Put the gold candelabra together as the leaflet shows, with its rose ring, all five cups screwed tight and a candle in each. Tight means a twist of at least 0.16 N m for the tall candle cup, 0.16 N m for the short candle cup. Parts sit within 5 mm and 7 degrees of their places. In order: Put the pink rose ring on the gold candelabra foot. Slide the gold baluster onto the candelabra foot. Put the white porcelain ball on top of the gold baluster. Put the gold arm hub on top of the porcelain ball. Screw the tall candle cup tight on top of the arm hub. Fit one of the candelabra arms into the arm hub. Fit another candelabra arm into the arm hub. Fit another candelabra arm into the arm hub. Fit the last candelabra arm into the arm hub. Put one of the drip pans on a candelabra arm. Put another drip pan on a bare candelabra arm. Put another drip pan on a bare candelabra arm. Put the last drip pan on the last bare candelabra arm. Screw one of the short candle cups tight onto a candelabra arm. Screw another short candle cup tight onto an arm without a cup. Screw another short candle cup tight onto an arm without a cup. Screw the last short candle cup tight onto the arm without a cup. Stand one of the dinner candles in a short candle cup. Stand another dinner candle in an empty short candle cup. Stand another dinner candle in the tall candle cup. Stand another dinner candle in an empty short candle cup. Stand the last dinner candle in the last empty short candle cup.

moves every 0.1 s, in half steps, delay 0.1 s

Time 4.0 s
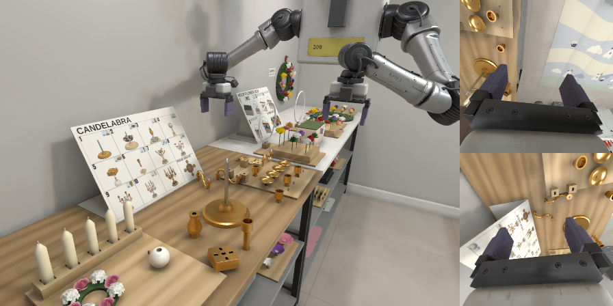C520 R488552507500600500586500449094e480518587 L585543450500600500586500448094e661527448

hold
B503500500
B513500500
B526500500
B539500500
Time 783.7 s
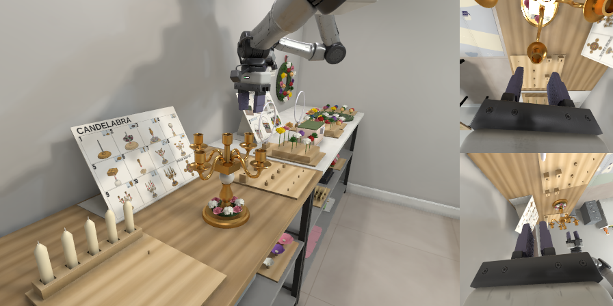C520 R533520579470582451585500448014e627491611 L515537455499600498425500566044e539463383

hold
hold
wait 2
B502505500
B507512500
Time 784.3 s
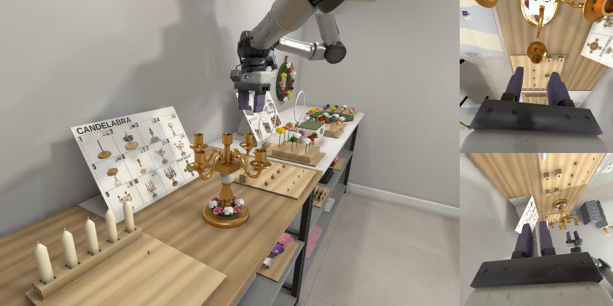C520 R533520579470582451585500448014e627491610 L516538455499600499425500566044e539463382

B513522500
B518531500
B523540500
B527547500
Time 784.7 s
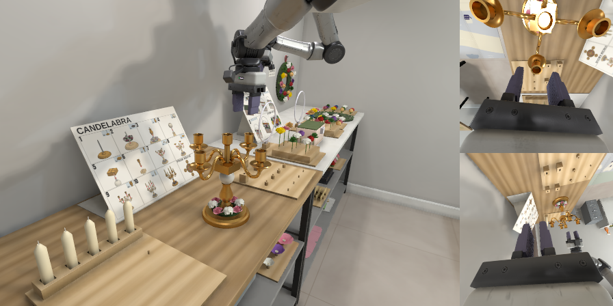C520 R526520567471582451585500448014e620491599 L509538443499600498425500566044e532463371

B530553499
B532557499
B534560500
B536563500
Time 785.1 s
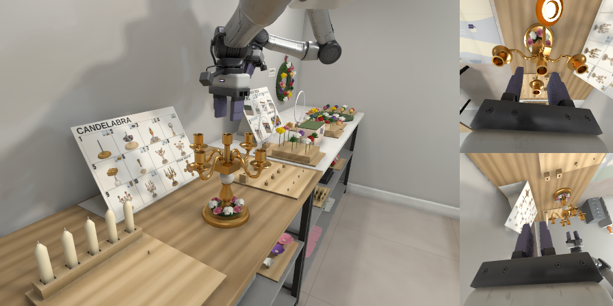C520 R513520544470582451585500448014e607491576 L495538421499600498425500566044e519463348

B536563500
B535562499
B534559500
B532556500
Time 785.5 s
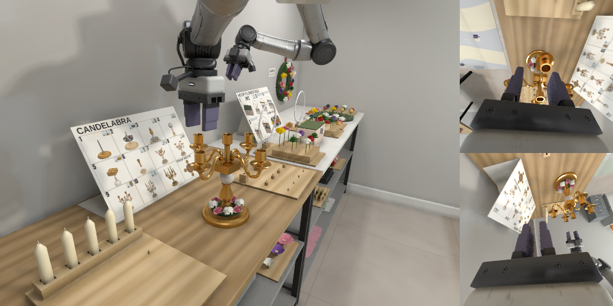C520 R498520519470582451585500448014e592491551 L480538396499600498425500566044e503463323

B529550500
B525544499
B520536499
B515528500
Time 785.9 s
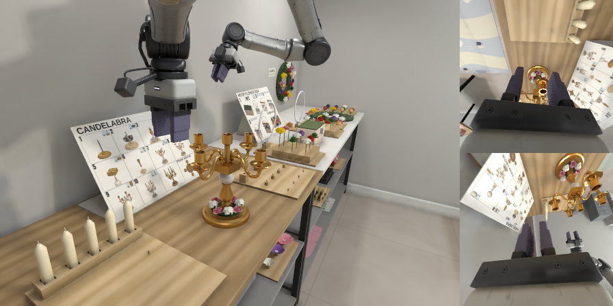C520 R486520501470582451585500448014e581491533 L468537377499600498425500567044e492463305

B511519500
B506509500
hold
B499499498
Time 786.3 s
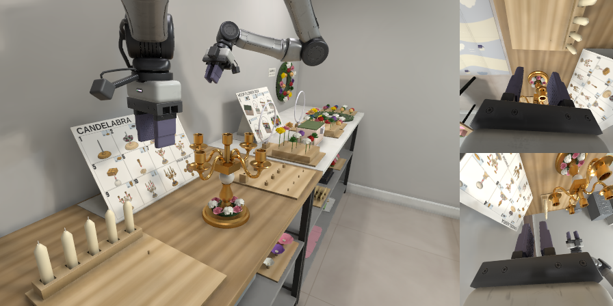C520 R483520496470582451585500448014e578491528 L465537373499600498425500567044e489463300

B499500495
B500500492
B501501490
B501501488
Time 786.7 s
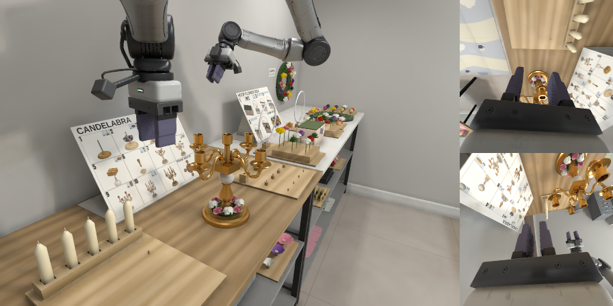C520 R485520498469582452584500446014e580491527 L464537374499600498427500568044e487463301

B500501486
B500500485
B500500484
B500500483
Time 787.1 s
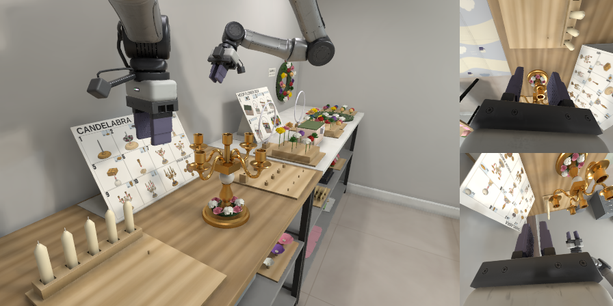C520 R487520500467582453582500442014e584491525 L462537377499600498430500571044e481463303

B500500482
B500500482
B500500482
B500500482
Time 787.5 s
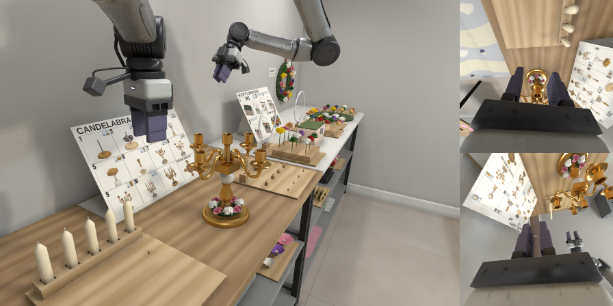C520 R491520502465582455579500438014e588491523 L459537381499600498433500574044e475463306

B500500483
B500500484
B500500486
B500500487
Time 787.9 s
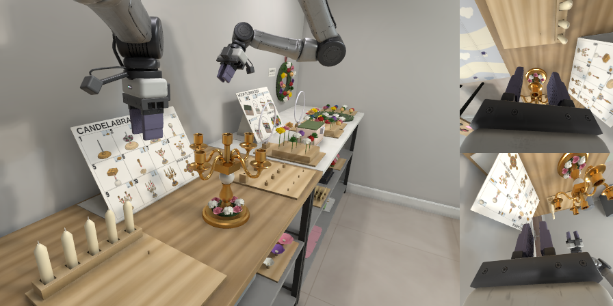C520 R494520504463582457576500435014e592491521 L457537385499600499437500577044e469463310

B500500489
B500500492
B500500494
hold
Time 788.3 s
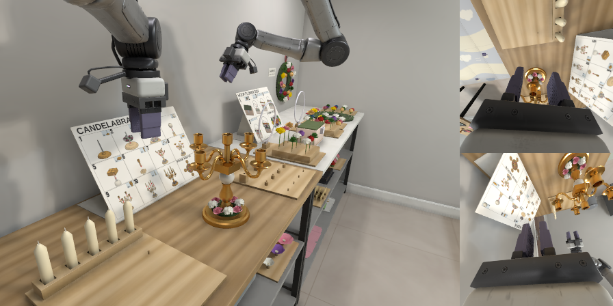C520 R496520505462582458574500433014e595491519 L456537387499600499439500579044e466463311

hold
hold
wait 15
L495506503500498500492
L489514506500494500500
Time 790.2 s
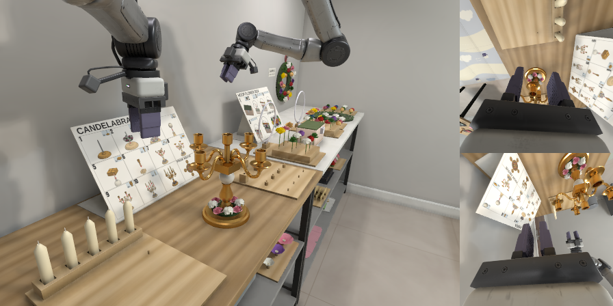C520 R496520505462582458574500433014e595491519 L455538387499600499439500579044e465463312

L480528513500488500500
L473540518500482500500
L464552523502478498500
L460558526502476498500
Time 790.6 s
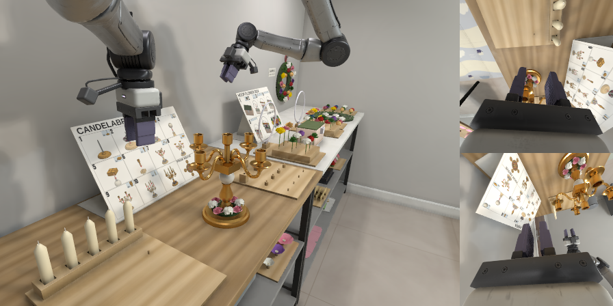C520 R496520505462582458574500433014e595491519 L450546391499600499430500571036e464468317

L455562528502474500500
L457562528500474500500
L460566524500474500500
L465568521502476500503
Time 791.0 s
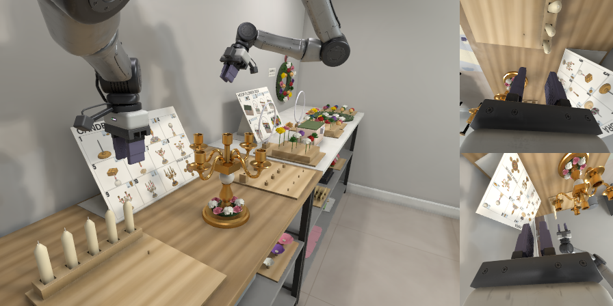C520 R496520505462582458574500433014e595491519 L441559396500600499418501557036e462477326

L473572518502484500500
L482574514
L486570510
L491562505500500502503
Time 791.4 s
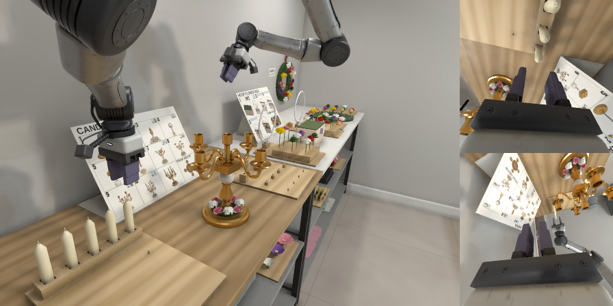C520 R496520505462582458574500433014e595491519 L437574399501600500414501551039e462484335

L495544503500500500495
L498528502
L496512501
L498504500500500502500
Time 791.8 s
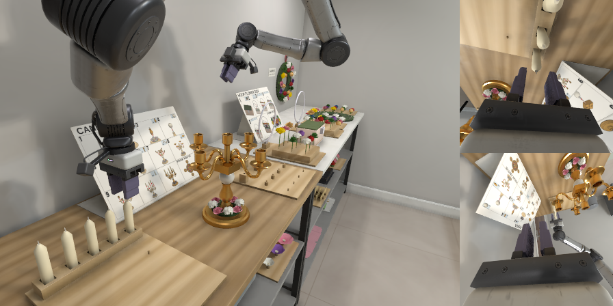C520 R496520505462582458574500433014e595491519 L436580400501600500414501551034e463487339

hold
hold
hold
L500504500
L500510500
